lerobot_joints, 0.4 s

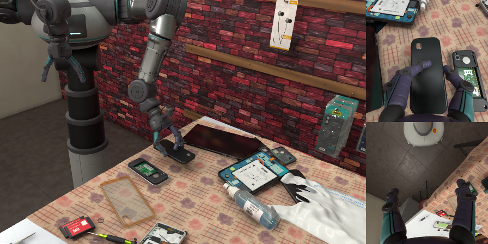R joints 137 -3 49 104 -39 -50 -21, 276 12 200, 0 0 -100, 0 100 0, 83, tips 0 -50 96, 8 49 97, -8 49 97. L joints 108 25 14 104 38 53 56, 388 295 48, 53 45 -72, 57 -82 -10, 33, tips 0 30 96, 8 1 95, -8 -29 97. Torso joints 314. Camera 1132 229 530, -87 10 -48, 10 99 3
{"right_j1.pos": 137.3, "right_j2.pos": -3.0, "right_j3.pos": 48.9, "right_j4.pos": 104.1, "right_j5.pos": -39.3, "right_j6.pos": -50.3, "right_j7.pos": -21.1, "right_grip.pos": 100, "right_thumb_x.pos": 0.0, "right_thumb_y.pos": -49.8, "right_thumb_z.pos": 96.1, "right_index_x.pos": 7.6, "right_index_y.pos": 49.0, "right_index_z.pos": 96.9, "right_middle_x.pos": -7.6, "right_middle_y.pos": 49.0, "right_middle_z.pos": 96.9, "left_j1.pos": 107.5, "left_j2.pos": 25.0, "left_j3.pos": 14.5, "left_j4.pos": 104.4, "left_j5.pos": 38.3, "left_j6.pos": 52.5, "left_j7.pos": 55.6, "left_grip.pos": 39, "left_thumb_x.pos": 0.0, "left_thumb_y.pos": 29.8, "left_thumb_z.pos": 96.1, "left_index_x.pos": 7.6, "left_index_y.pos": 0.9, "left_index_z.pos": 94.8, "left_middle_x.pos": -7.6, "left_middle_y.pos": -29.1, "left_middle_z.pos": 96.9, "t1.pos": 313.6}

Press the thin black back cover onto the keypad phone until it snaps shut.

{"right_j1.pos": 137.3, "right_j2.pos": -3.0, "right_j3.pos": 48.9, "right_j4.pos": 104.1, "right_j5.pos": -39.3, "right_j6.pos": -50.2, "right_j7.pos": -21.1, "right_grip.pos": 100, "right_thumb_x.pos": 0.0, "right_thumb_y.pos": -49.8, "right_thumb_z.pos": 96.1, "right_index_x.pos": 7.6, "right_index_y.pos": 49.0, "right_index_z.pos": 96.9, "right_middle_x.pos": -7.6, "right_middle_y.pos": 49.0, "right_middle_z.pos": 96.9, "left_j1.pos": 108.0, "left_j2.pos": 24.3, "left_j3.pos": 14.7, "left_j4.pos": 103.4, "left_j5.pos": 39.0, "left_j6.pos": 51.2, "left_j7.pos": 54.1, "left_grip.pos": 22, "left_thumb_x.pos": 0.0, "left_thumb_y.pos": 25.6, "left_thumb_z.pos": 96.1, "left_index_x.pos": 7.6, "left_index_y.pos": -0.5, "left_index_z.pos": 95.5, "left_middle_x.pos": -7.6, "left_middle_y.pos": -19.6, "left_middle_z.pos": 96.0, "t1.pos": 313.6}
